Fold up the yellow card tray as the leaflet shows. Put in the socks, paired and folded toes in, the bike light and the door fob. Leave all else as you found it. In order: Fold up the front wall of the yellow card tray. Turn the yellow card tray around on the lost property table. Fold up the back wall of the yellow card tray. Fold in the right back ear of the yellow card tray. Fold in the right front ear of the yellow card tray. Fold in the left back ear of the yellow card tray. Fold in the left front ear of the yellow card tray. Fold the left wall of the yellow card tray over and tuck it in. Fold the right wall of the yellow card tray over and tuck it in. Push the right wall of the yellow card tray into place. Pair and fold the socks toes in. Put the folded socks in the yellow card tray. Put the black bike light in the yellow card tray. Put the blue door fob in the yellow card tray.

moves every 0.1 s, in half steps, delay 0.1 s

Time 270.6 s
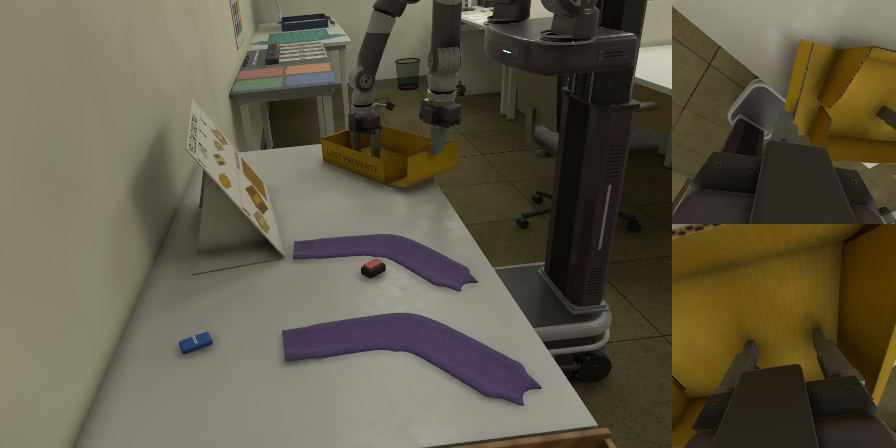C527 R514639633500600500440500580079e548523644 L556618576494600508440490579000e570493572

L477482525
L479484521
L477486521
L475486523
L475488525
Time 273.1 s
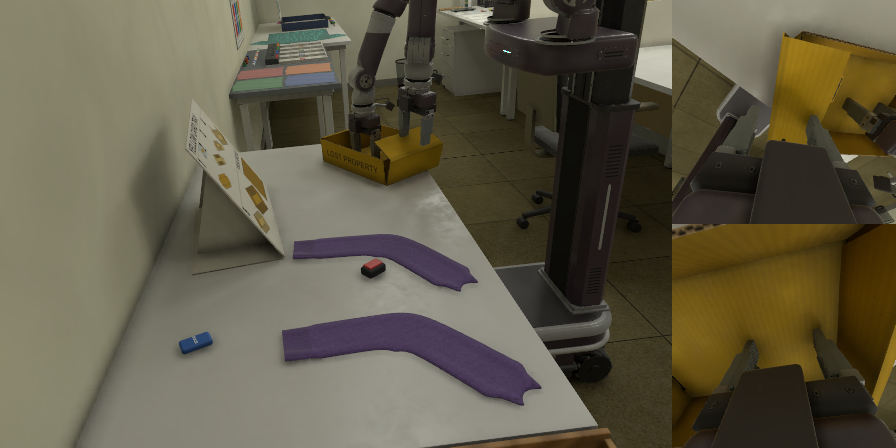C527 R514639633500600500440500580079e548523644 L544615592494599508440490579069e561490585

L486512516
L486512516
L486514516
L488520512502500500500
L490524508
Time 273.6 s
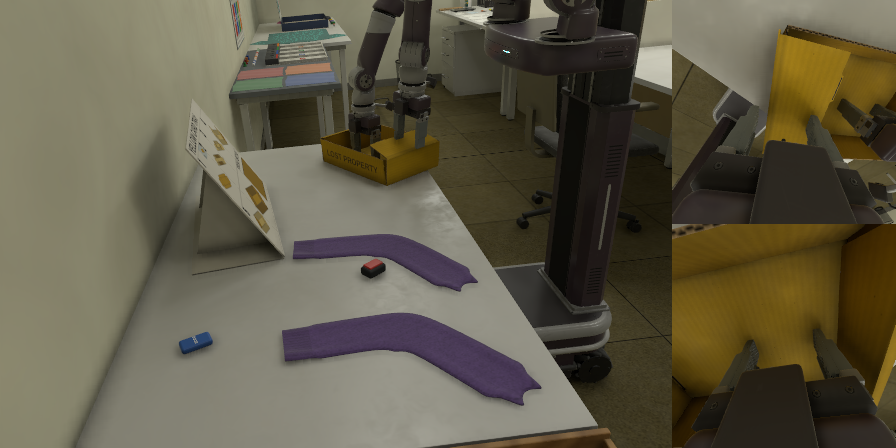C527 R514639633500600500440500580079e548523644 L541618596494599509440489579069e560494588

L492524504504500502500
L496522502504500504500
L498522498
L500522498500500500494
L500522500
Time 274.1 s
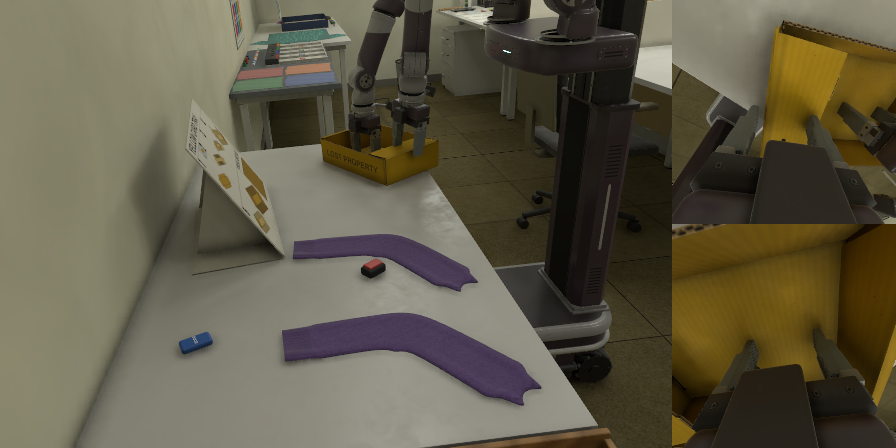C527 R514639633500600500440500580079e548523644 L540624596492599511440486579063e559499587

L500520502500500500494
L498518502
L500518500500500498494
L500518498
L500520498500500498495
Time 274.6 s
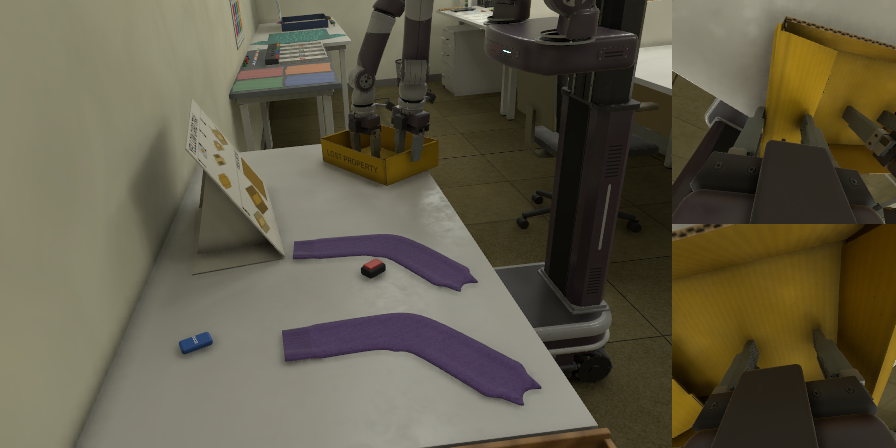C527 R514639633500600500440500580079e548523644 L541628596492599511440486579051e559503587

L500520498
L500518498
L500514498
hold
hold
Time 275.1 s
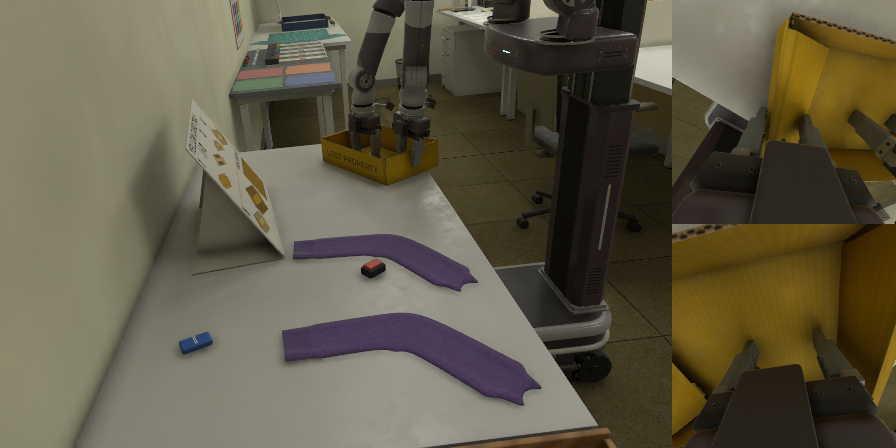C527 R514639633500600500440500580079e548523644 L541631596492599512440486579048e559507587

L500502498
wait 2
L500510498498500500496
L502520496498500500493
L502524496
L500526498500500498494
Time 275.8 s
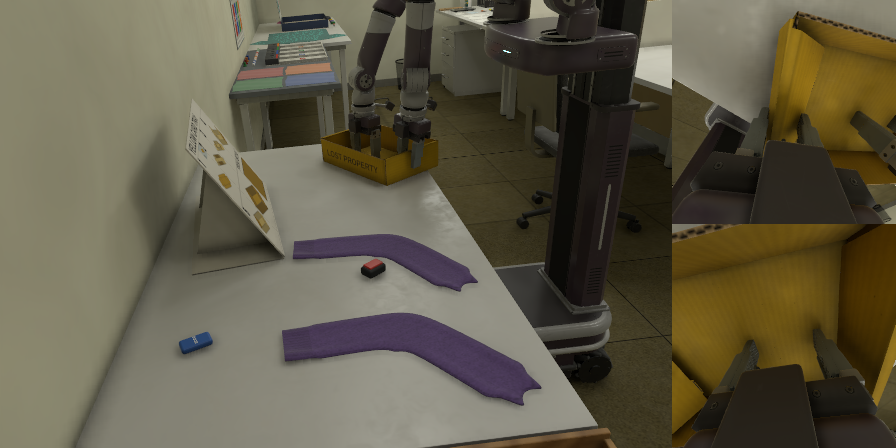C527 R514639633500600500440500580079e548523644 L541633595492599511440486579041e560509587

L500520496498500498500
L498520496498500498500
hold
L498506498498500498493
L500500496
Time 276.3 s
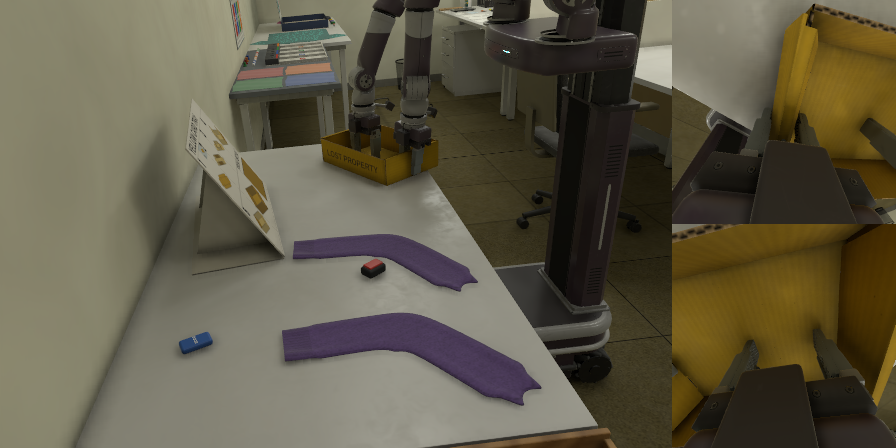C527 R514639633500600500440500580079e548523644 L542637594493599510440488579030e558512587

L500500496496500498491
L502498494494500496500
L502496494492500494490
L504496494490500492500
L506496492490500494490
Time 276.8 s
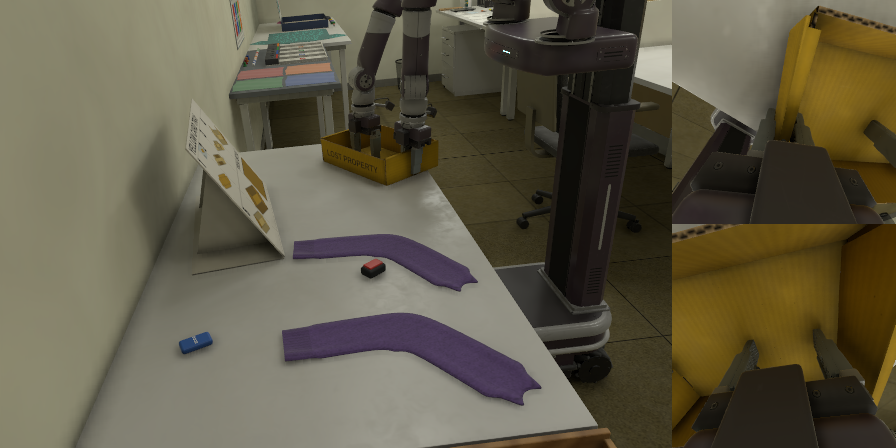C527 R513639633500600500440500580079e548523644 L542637593497600505440494580022e555511588

L506498494492500496490
L506500498494500496491
hold
L504500500
L504500500498500498493
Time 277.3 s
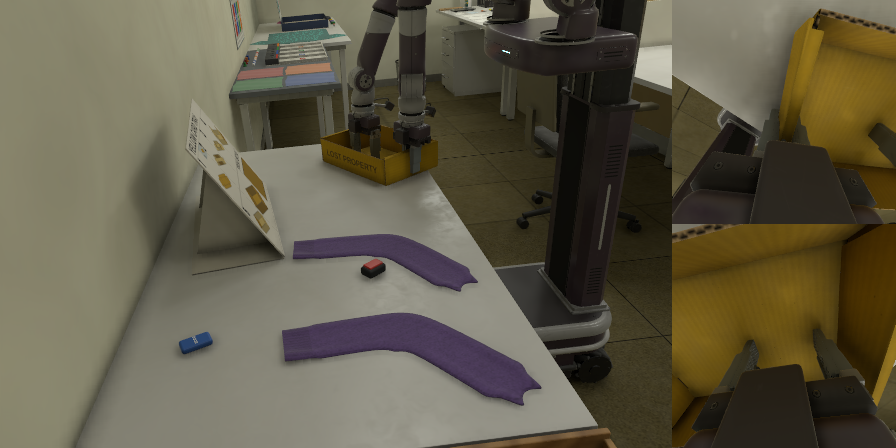C527 R513639633500600500441500580079e548523644 L543637592498600502440497580016e554511589

hold
hold
L504500502498500498504e504500502
Le512502500
Le516502500
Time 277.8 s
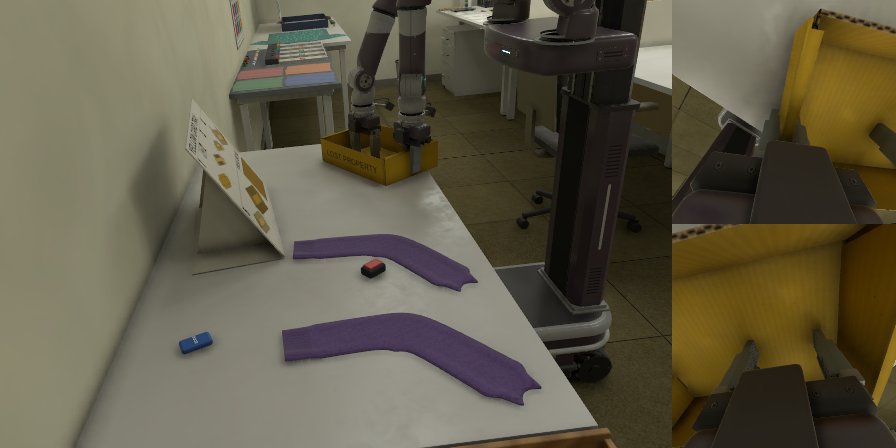C527 R513639633500600500441500580079e548523644 L543637592498600502440497580016e554511589

Le522504499
R504524502 Le530506497
Le540508495
Le550510493
L504500502498500498490e558512494
L504500500e560514494
L504500500496500496500e560514496
Le560514496
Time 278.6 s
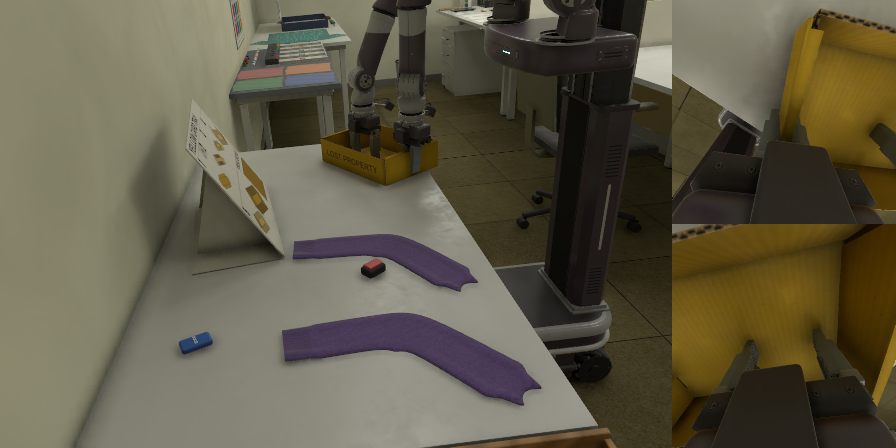C527 R513639633500600500441500580079e548523644 L543637592498600502440497580016e554511589

Le560514496
Le560514496
Le560514496
Le560514496
Le560514496
Le560514496
Le560514496
Le512502502
Le520504503
hold
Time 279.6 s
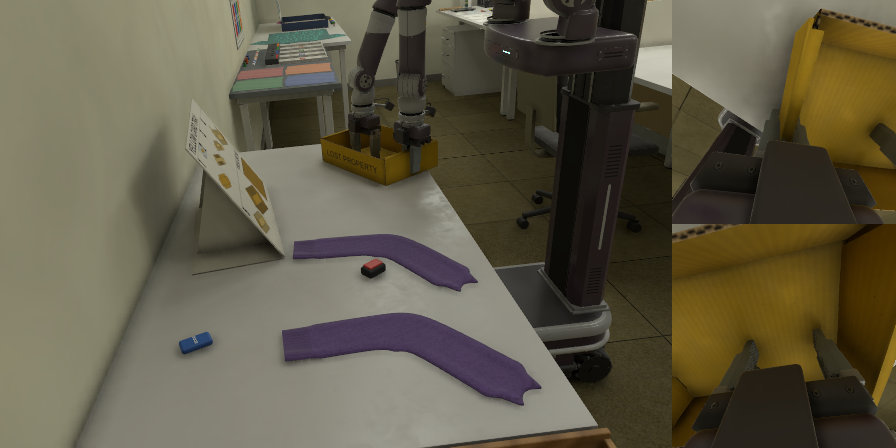C527 R513639633500600500441500580079e548523644 L543637592499600502440498580014e554510590

hold
hold
Le510504502
Le516504500
Le524506499
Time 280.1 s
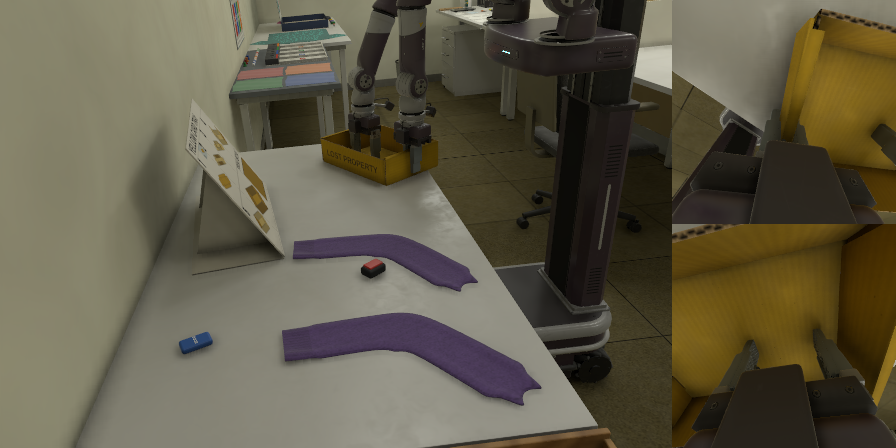C527 R513639633500600500440500580079e548523644 L543637592499600501440499580013e554510590

Le534508497
Le544510495
Le556514493
Le568518492
Le582522488
Le598528487
R502524502500500500500 Le612534483
Le604530483
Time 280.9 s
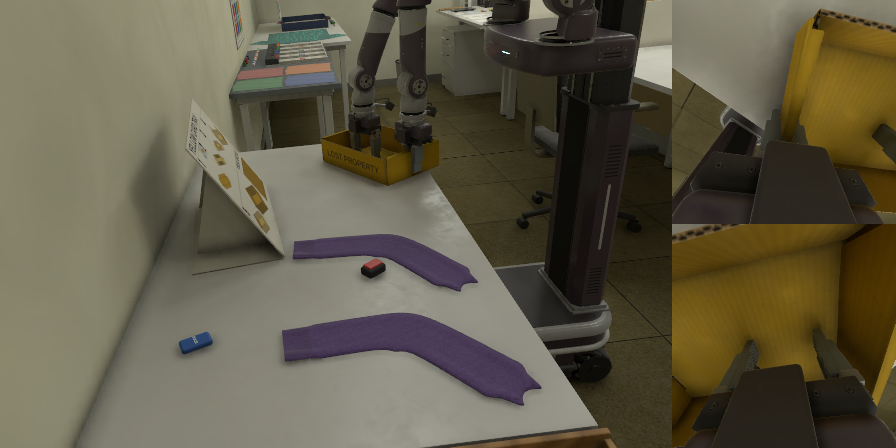C527 R514639632500600500440500580079e548523644 L544637592499600500439499579013e554510590

Le600530483
Le600530483
R502522504 Le600530483
Le600530483
Le600530483
Le600530483
Le600530483
Le600530483
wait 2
L492502502
L490510502
L488514504
L488516504
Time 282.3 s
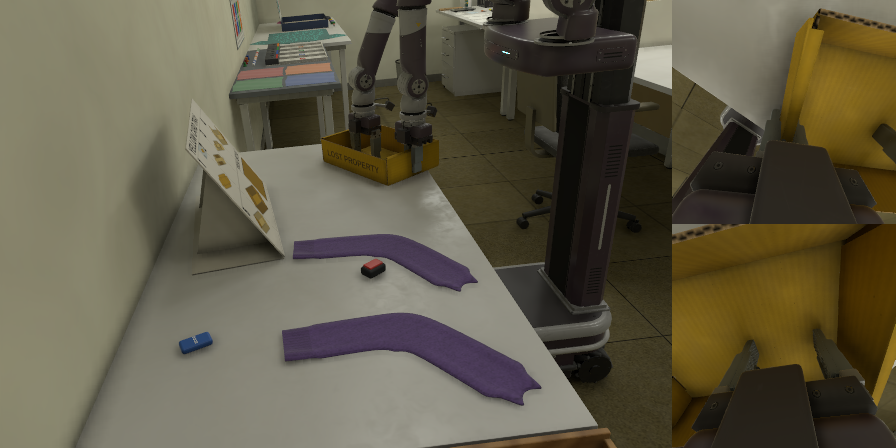C527 R514639632500600500440500580079e548523644 L544637592499600501439499580013e554511590

R502524502
hold
hold
R502526502
hold
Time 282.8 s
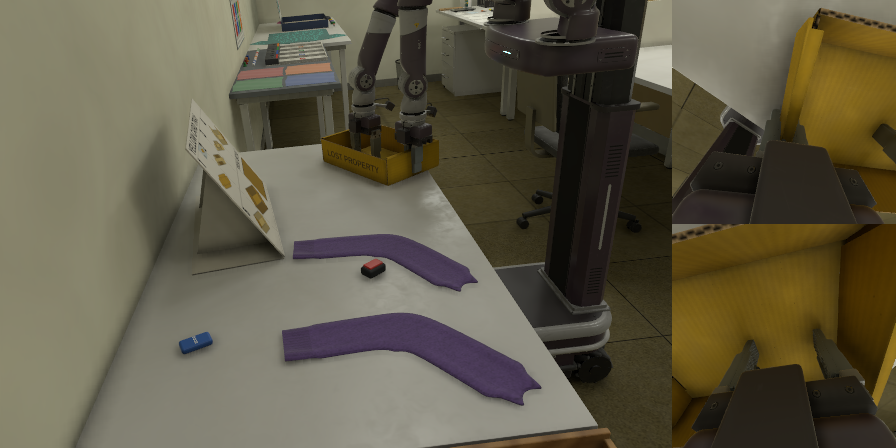C527 R514639632500600500440500580079e548523644 L544637592499600501439499580013e554511590

L488516504
hold
hold
L488516504500502498506
hold
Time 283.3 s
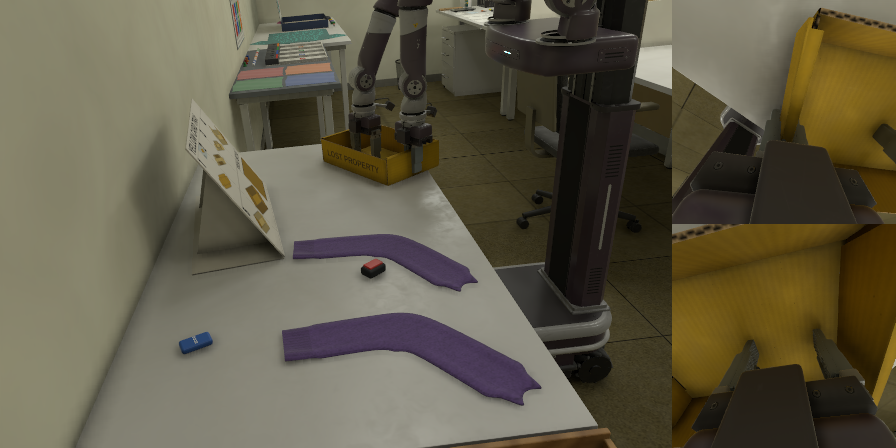C527 R514639632500600500440500580079e548523644 L544637592500600501439499580013e554511590

L486516504
L488514504500502500506
L488514504
L488514504
L488514504
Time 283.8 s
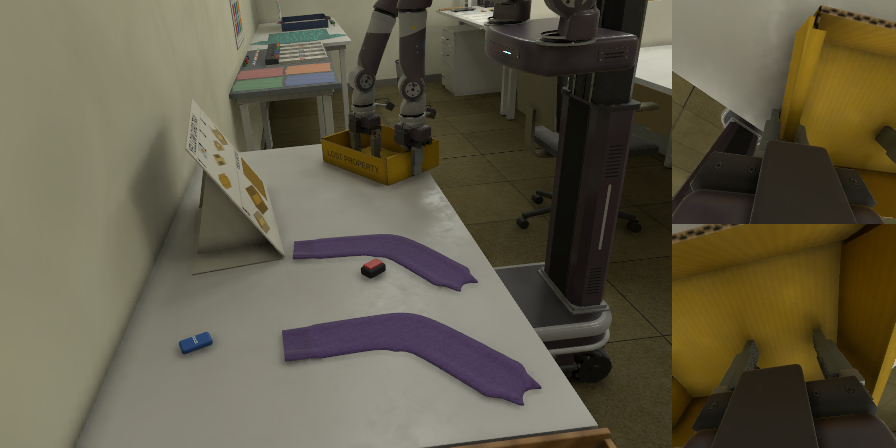C527 R514639632500600500440500580079e548523644 L544638592501600501440500580014e553513590

L488514504
L488514504
hold
hold
L496500500500500500514
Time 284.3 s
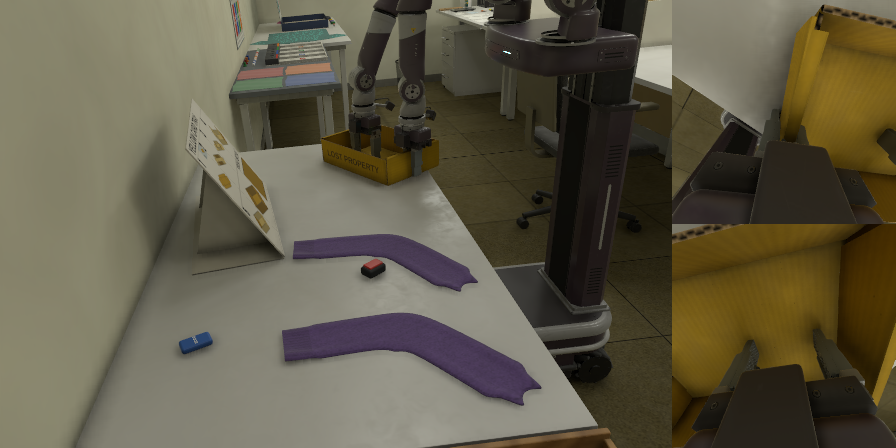C527 R514639632500600500440500580079e548523644 L544639592501600501440500580014e553513590

L496498500500500500520
L498494500
L500490500
L500488500
L498484500
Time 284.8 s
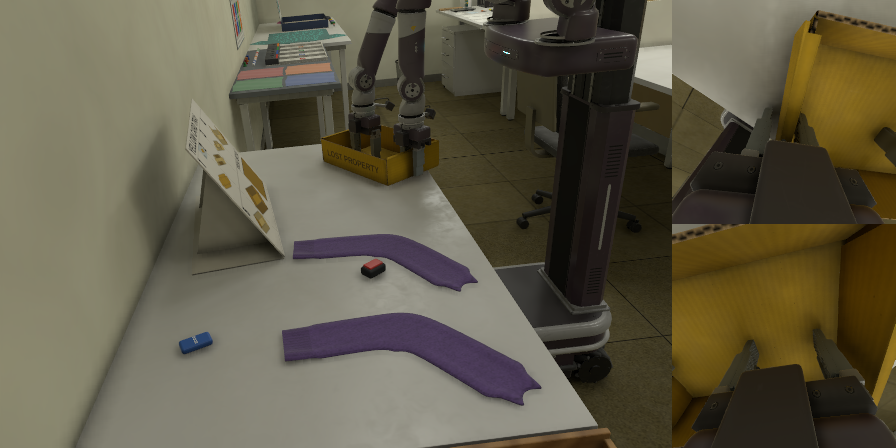C527 R514639632500600500440500580079e548523644 L544637592500600501440500580034e554511590

L498468500
L498450500
L498438500
L498436500
L498444500
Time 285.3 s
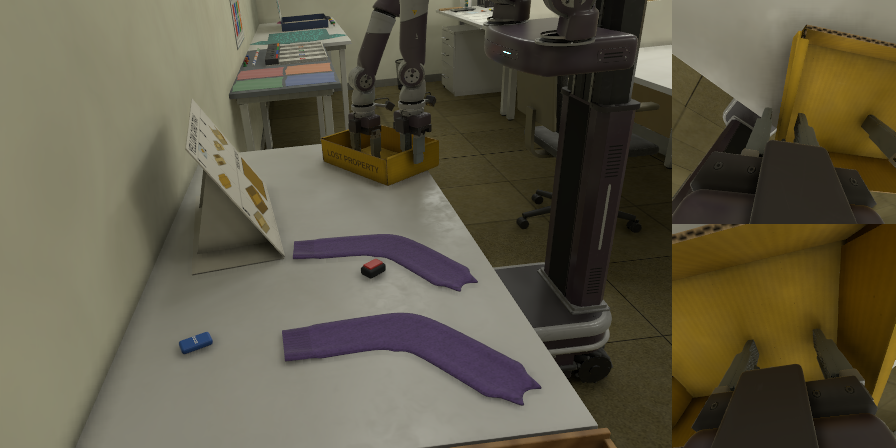C527 R514639632500600500440500580079e548523644 L544626592500600501440499580034e558499589

L498456500
L498474500
L498488500
hold
hold
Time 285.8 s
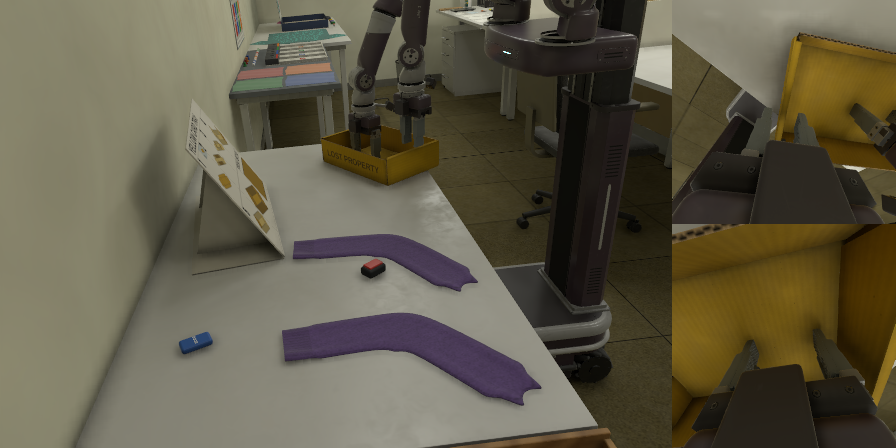C527 R514639632500600500440500580079e548523644 L544617592500600501440500580034e560493588

hold
L498502500500500500466
hold
hold
hold
hold
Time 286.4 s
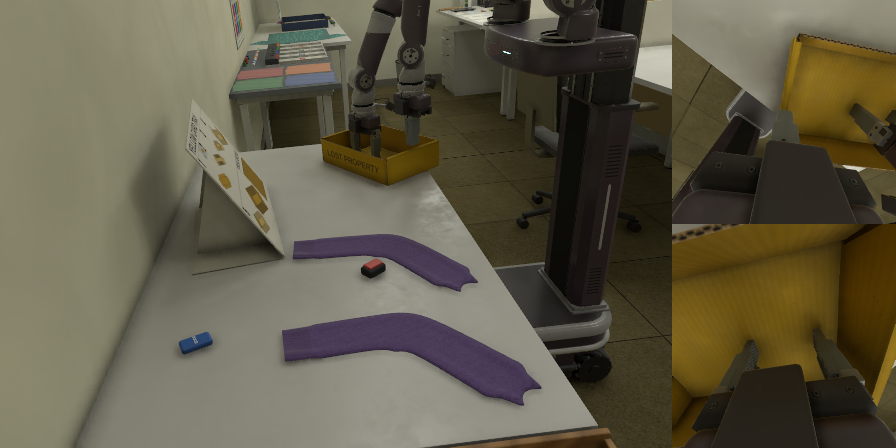C527 R514639632500600500440500580079e548523644 L544617592500600501440500580000e560493588

hold
L494508498
L490524496
L490530494
L494526496
L496520498
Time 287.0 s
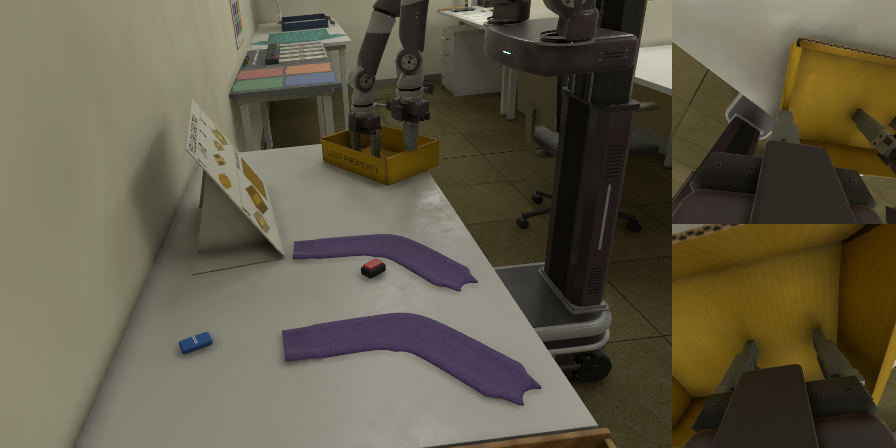C527 R514639632500600500440500580079e548523644 L542621591500600501440499580000e558496588

L496518498
hold
hold
R502528504
L496518498
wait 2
R502510504502500498503 L502504500498500500500
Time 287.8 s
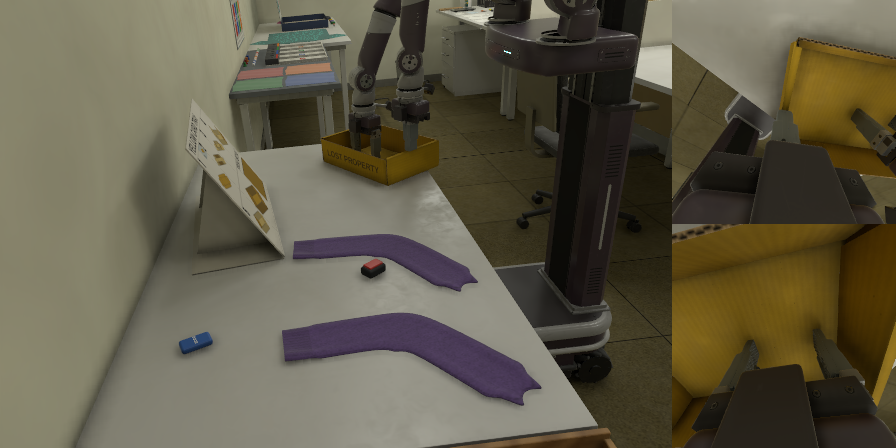C527 R514639632500600500440500580079e548524644 L542621591500600501440499580000e558497588

R502490504502500498497 L506490504498500500532
R500466502 L508484506
R500444500500500500496 L510482506
R502426502500498500500
R498420504500496500496 L504500502
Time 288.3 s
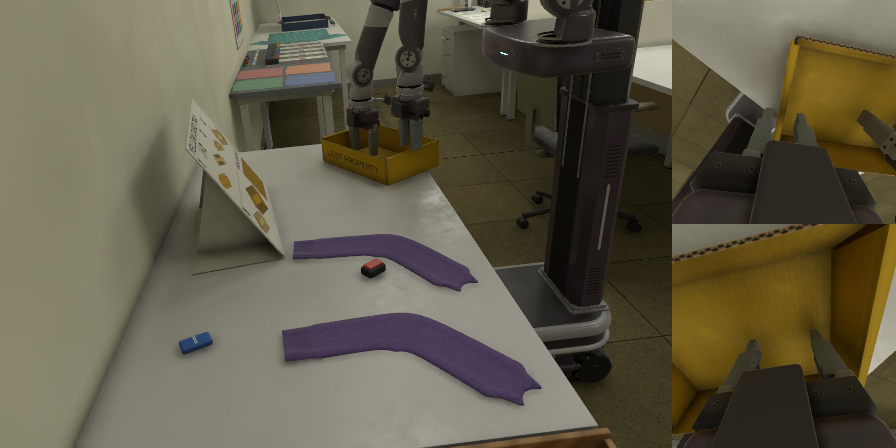C527 R513632633501600501440500580072e549513645 L543619592500600500440500580032e560493589

R492416508500492500500 L500520500
R490420510500488500496 L498536500
R490440516500482498500 L500544498
R491466524500476498497 L502542498
R491484532500470500500 L504534500
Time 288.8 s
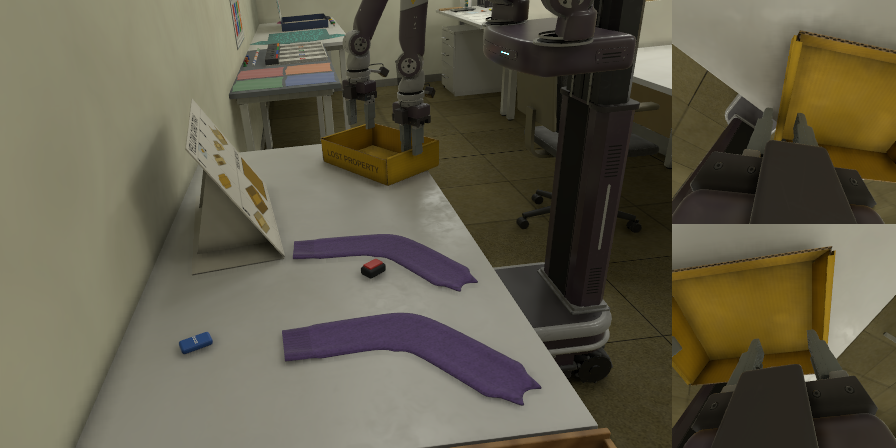C527 R511613636501600500431500572061e552500649 L543626592500600500440500580032e557501590

R491490536500466500497 L502524500
R491496542500464500500
R491498546500464500497
R491498554502464500500
R488496560502466500500 L502500500
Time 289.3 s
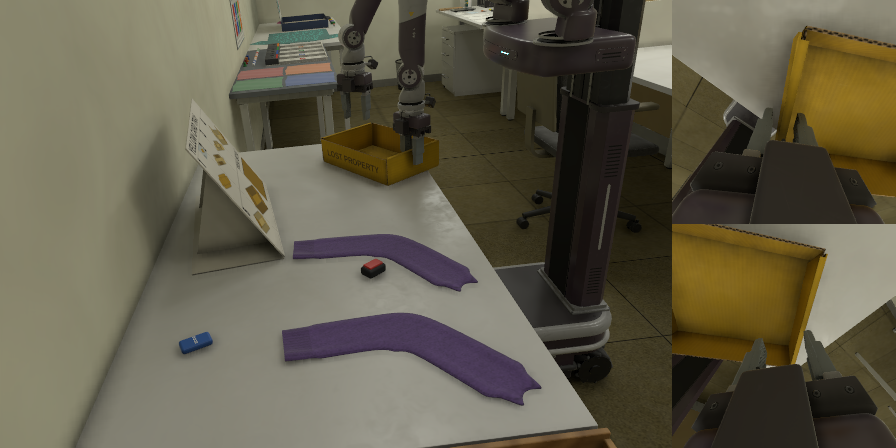C527 R508612646500600500412501547055e551499656 L543630592500600500440500580032e556504590

R488496562500468500500
R488498564500468500495
R490498564500470500500
R492496564500472500500
R494496562502474500500
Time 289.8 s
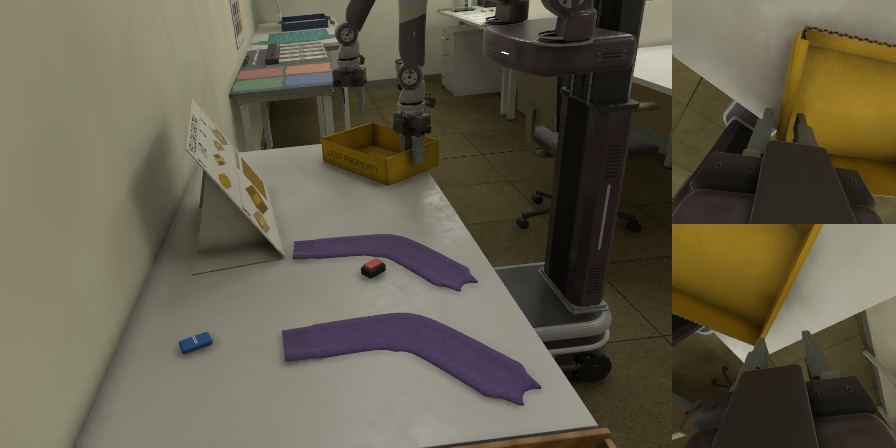C527 R505611663501600500402501520050e549500667 L543630592500600500440500580032e556504590

R495496558502476502497
R495498554500478502507
R495498546500482500500
R499498526502490500500
R502498508
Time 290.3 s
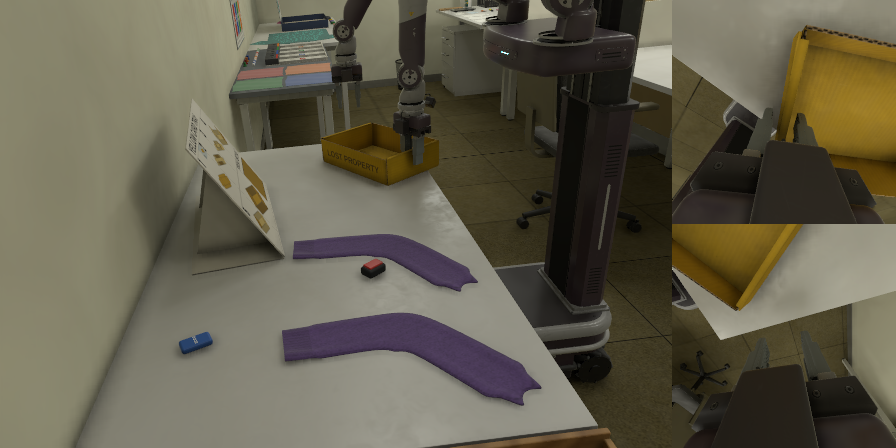C527 R504611677501600500400501500047e549500674 L543630592500600500440500580032e556504590

hold
R502498498500500500500
hold
hold
hold
hold
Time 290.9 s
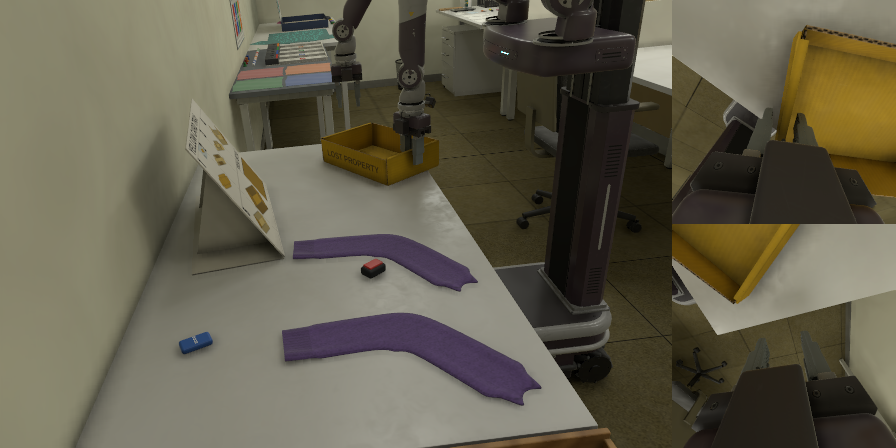C527 R504611677501600500400501500047e549500674 L543630592500600500440500580032e556504590

hold
L504498500
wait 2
L502498498
hold
L502498498498500500495
hold
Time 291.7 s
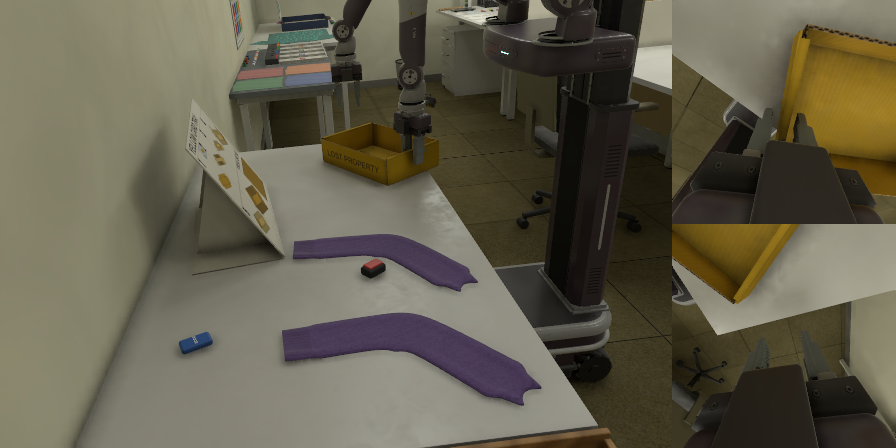C527 R504611677501600500400501500047e549500674 L544630592500600500440500580032e556504590

hold
L502500500500500500495
hold
L502498500500500500495
hold
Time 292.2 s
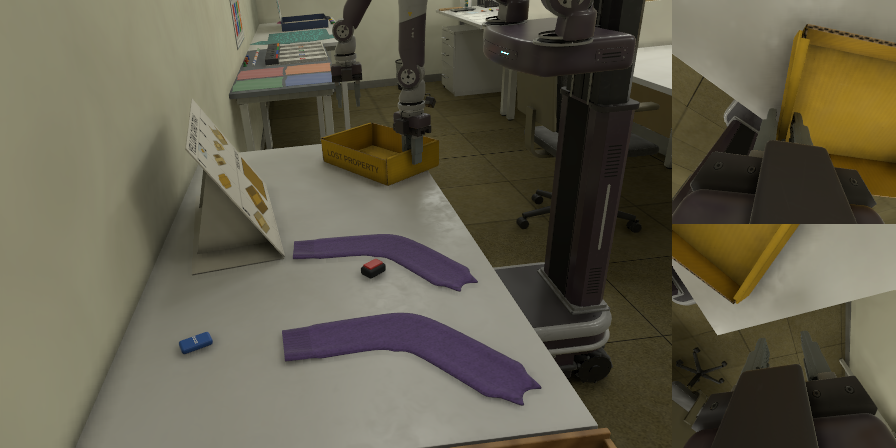C527 R504611677501600500400501500047e549500674 L544630592500600499440501580017e556504590

L504498500500500500495
hold
L502500498500502500495
hold
hold
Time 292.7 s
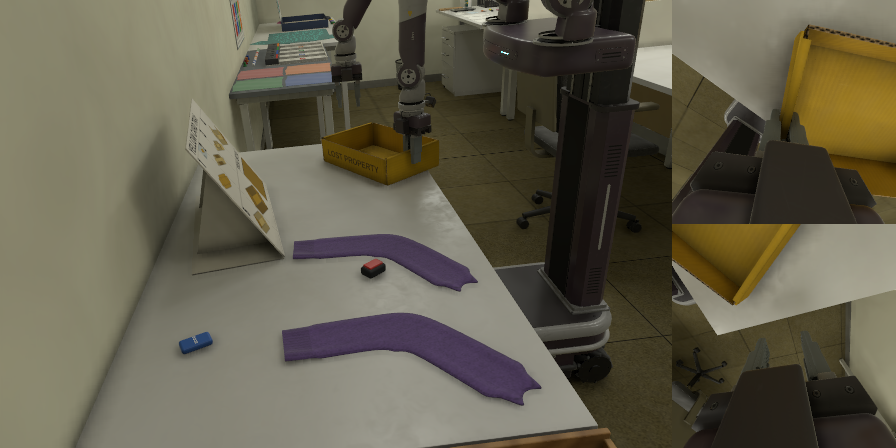C527 R504611677500600500400500500047e549500674 L544630592500600499440501580014e556504590

hold
hold
L498500486500504500500
L495498472500508500500
L491498460500510500500
L487496456500510500500
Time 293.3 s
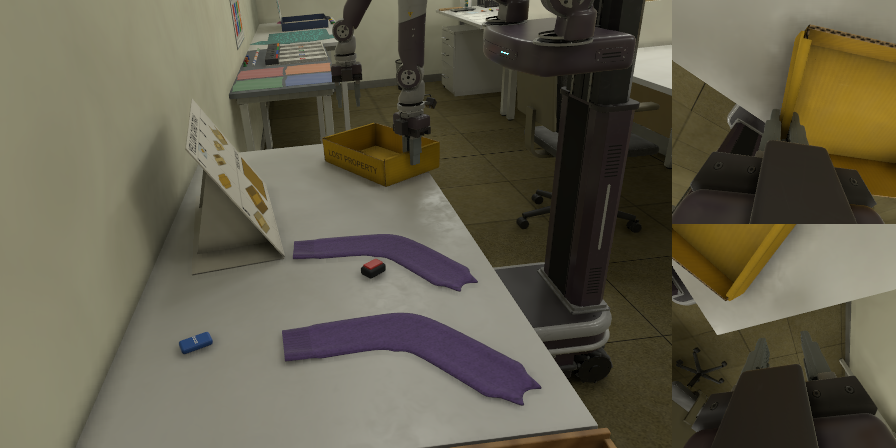C527 R504611677501600500400501500047e549500674 L542630586501600499445501584014e555504586

L485496452500512500500
L485496448500514500500
L483496444498514500500
L484498442498516500500
L480498439500516500500
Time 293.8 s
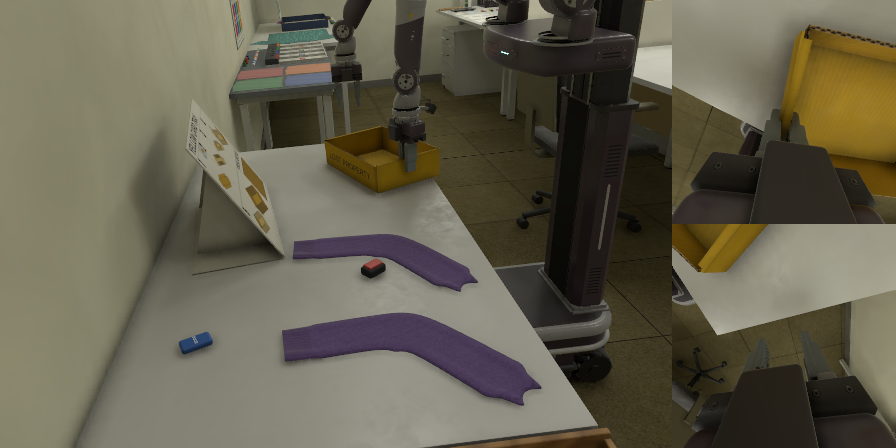C527 R504611677500600500400500500047e549500674 L538630574501600499456501590014e554504574

L478498437500516500500
L478498435500518502500
L478500435498518502500
L476498435498518500500
L472498435498520500500
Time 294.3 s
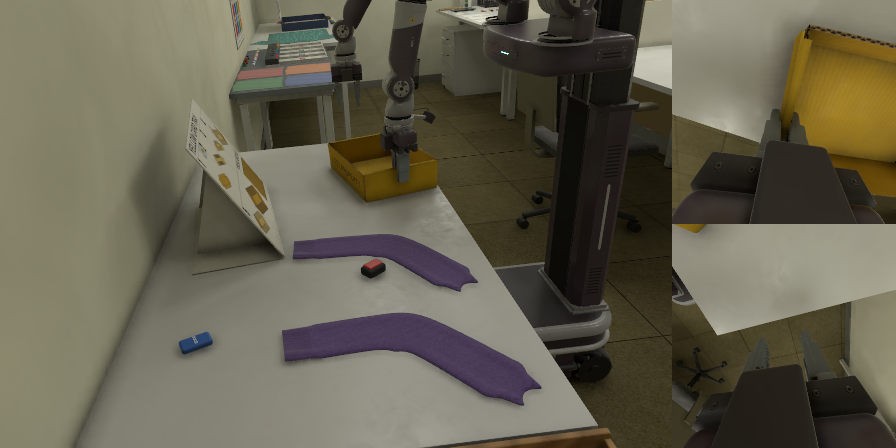C527 R504611677500600500400500500047e549500674 L531630557501600499472501596014e555507562

L472498433500520500500
L474498433500518502500
L478498433500516502500
L480496435498514502500
L482496440498510500500
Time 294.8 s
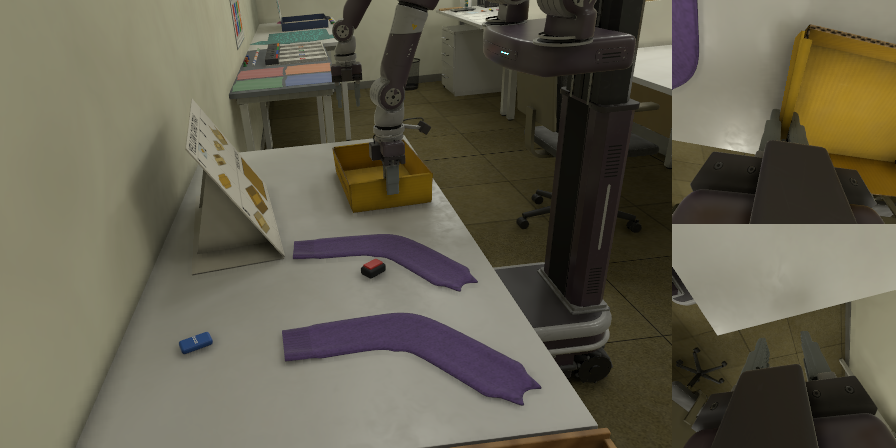C527 R504611677500600500400500500047e549500674 L524630540501600500488500599014e556511551

L484496442498510500500
L487496446
L491496448
L497498450500500502500
L501498454
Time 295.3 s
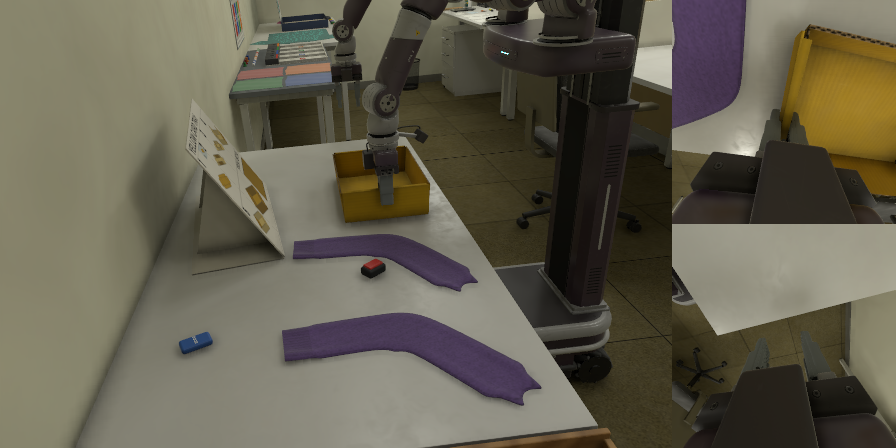C527 R504611677500600500400500500047e549500674 L520629525501600499493501600014e558516543

L501496458
L501496466498500500500
L503498480
L502498492
hold
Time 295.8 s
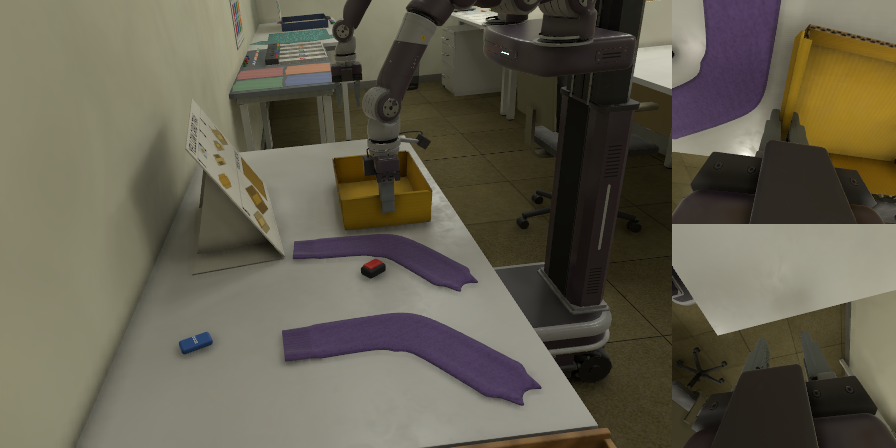C527 R504611677501600500400501500047e549500674 L520629518501600499493501600014e560518539

hold
L502498502
hold
L502498504
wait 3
L502498502500500500518
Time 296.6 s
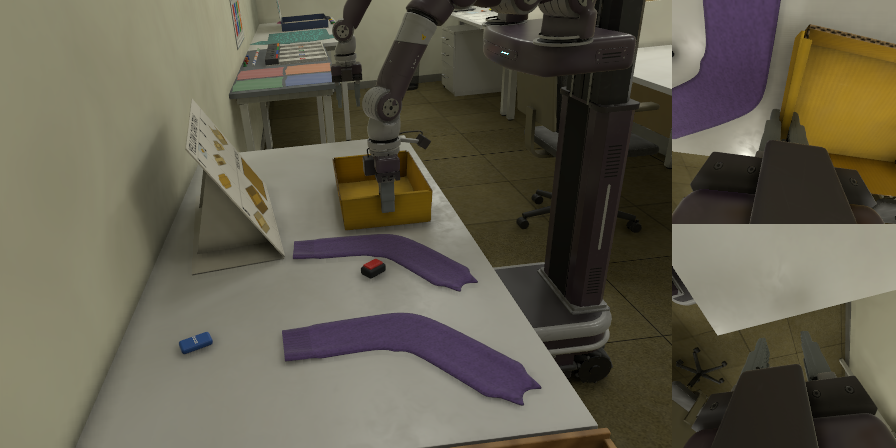C527 R504611677501600500400501500047e549500674 L520629518501600499493501600014e560518539

hold
hold
hold
L502488500
L502468500
L502454500500500502500
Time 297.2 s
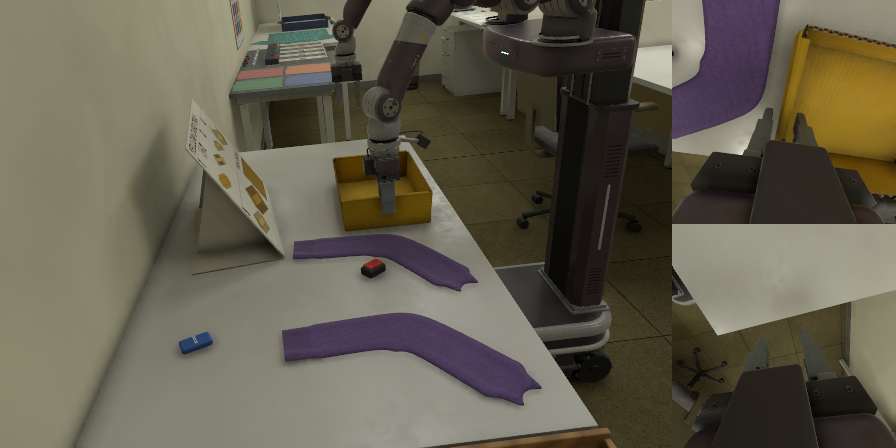C527 R504611677501600500400501500047e549500674 L520628518501600499493501600032e560516539

L502450502
L504456498502496500503
L508466492502490500500
L519476476500486500503
L529480455500484500500
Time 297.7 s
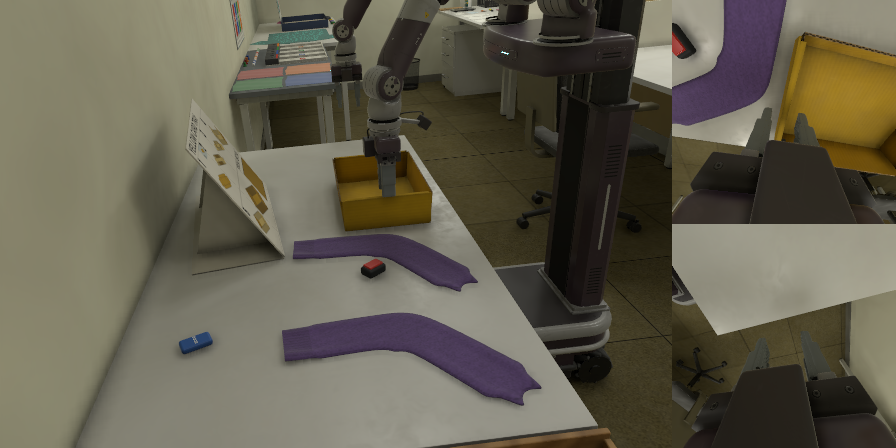C527 R504611677501600500400501500047e549500674 L521617517500600500489500599038e563507538

L540482437500482500504
L548488425500480500500
L548494423500480500500
L544496429500480500500
L540500437500480500500
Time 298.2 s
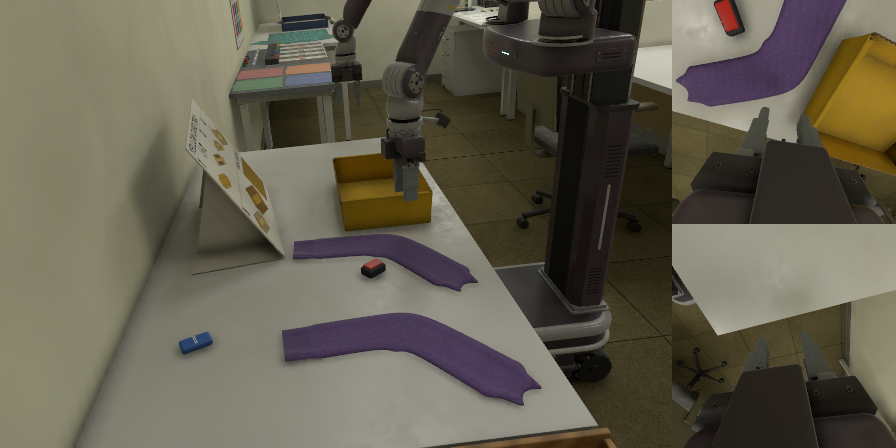C527 R504610677500600500400500500047e549500674 L531615499499600500472500596042e570507527

L536502439498480500500
L534502439498482498505
L532502441498482500500
L531506443500482500497
R502498502 L529506445500484500500
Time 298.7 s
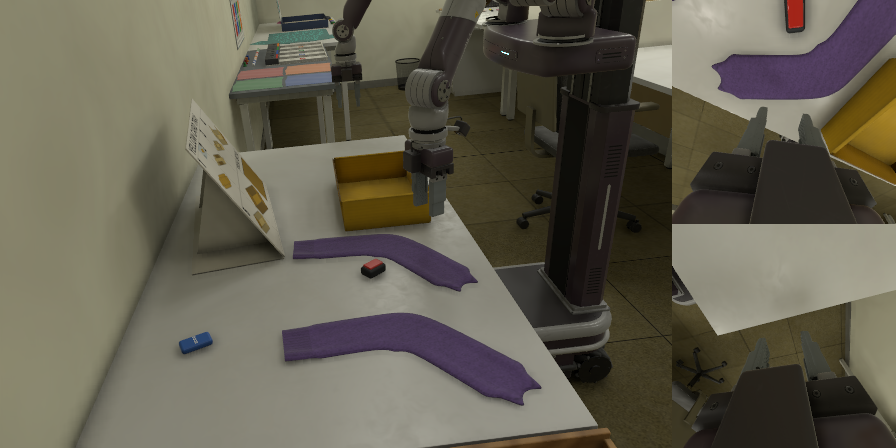C527 R504611677501600500400501500047e549500674 L539616483500600500456500590046e577512519

L529510449498486500500
L527512455498486500500
L525512459498486500500
L523510463498488500500
L517506472498492500504
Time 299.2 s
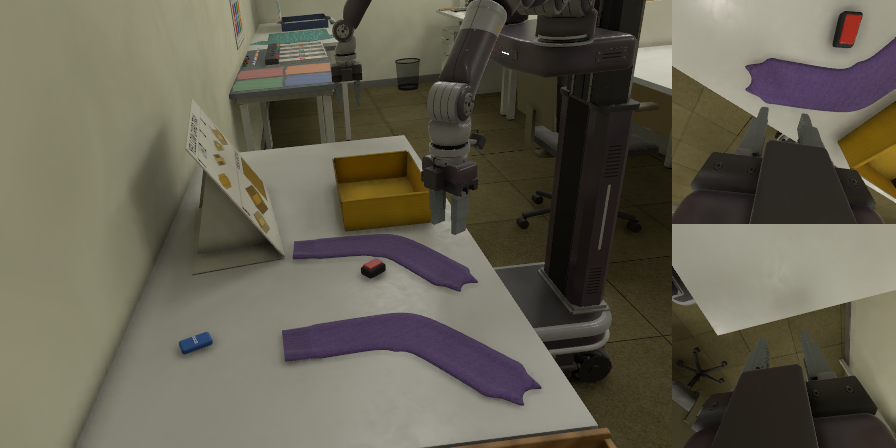C527 R504610677500600500400500500047e549500674 L547619469500600500443500582044e581521513

hold
hold
L502496502500500500497
hold
hold
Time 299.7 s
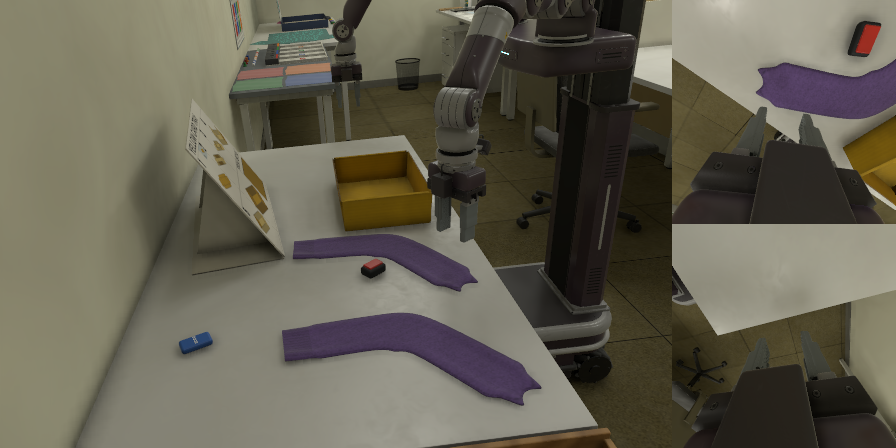C527 R504611677501600500400501500047e549500674 L547620467500600500442500582045e582522512

hold
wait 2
L502498504
B500501500
L502498506
L502496506 B501502500
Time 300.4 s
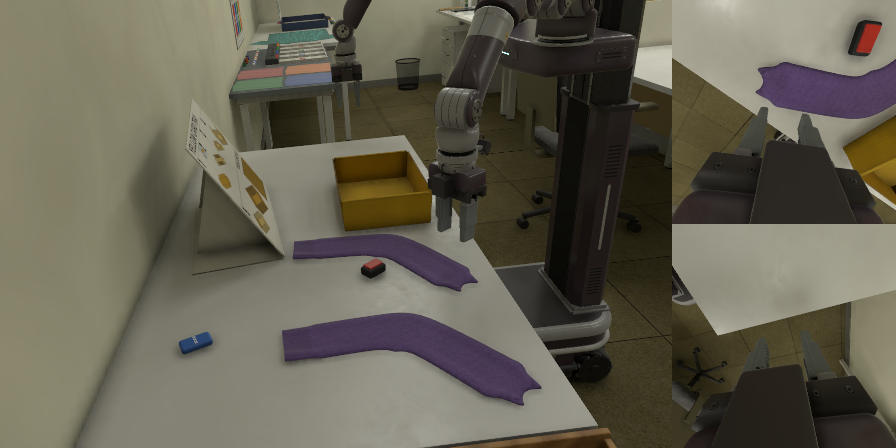C527 R504610677501600500400501500047e549500674 L547620467500600500442500582045e582522512

L502496508 B501503500
L502498508 B501503500
L504500508 B501503500
L504498510 B501504500
L504496512 B501504500
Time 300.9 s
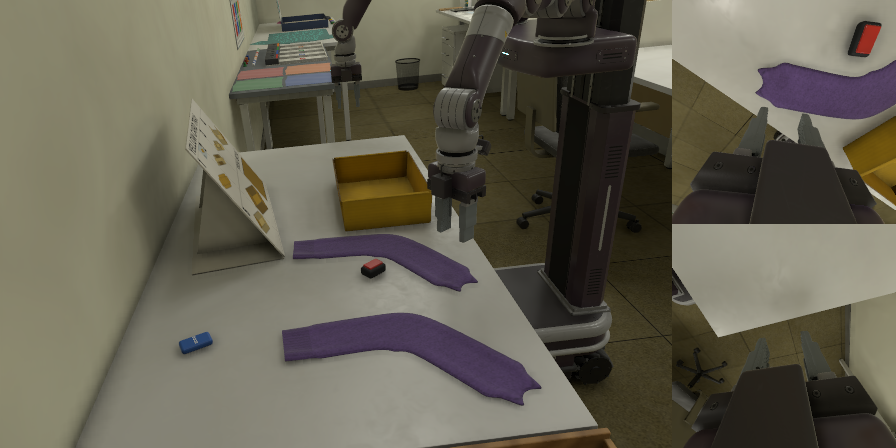C527 R503610675501600500400501500047e549500672 L547620467500600500442500582045e581520511

L502496510 B501505500
L502496512 B501505500
L504498514 B501506500
L504498514 B501506500
L504496514 B502506500
